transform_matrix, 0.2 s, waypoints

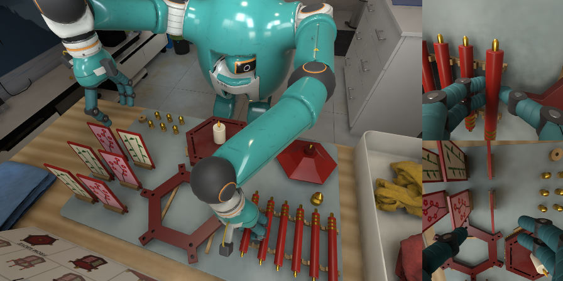R 552 -177 1020, 0 0 -100, -100 0 0, 60, tips 0 -39 145, 12 38 147, -12 38 147. L 660 177 831, -11 26 -96, 0 -97 -26, 12, tips 0 15 144, 12 -14 146, -12 -14 146. Base. Camera 848 190 1340, -62 -27 -74, -33 94 -7
right matrix: 0.005 -1.000 -0.003 0.552 -1.000 -0.005 -0.003 -0.177 0.003 0.003 -1.000 1.020; gripper: 0.060; thumb: 0.000 -0.039 0.145; index: 0.012 0.038 0.147; middle: -0.012 0.038 0.147
left matrix: 0.993 -0.003 -0.115 0.660 0.027 -0.966 0.257 0.177 -0.112 -0.258 -0.960 0.831; gripper: 0.012; thumb: 0.000 0.015 0.144; index: 0.012 -0.014 0.146; middle: -0.012 -0.014 0.146
base: 0.000 0.000 0.000

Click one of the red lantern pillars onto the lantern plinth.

left matrix: 0.998 -0.042 -0.044 0.651 -0.031 -0.976 0.216 0.168 -0.052 -0.214 -0.975 0.854; gripper: 0.000; thumb: 0.000 -0.010 0.131; index: 0.012 0.006 0.137; middle: -0.012 0.006 0.137
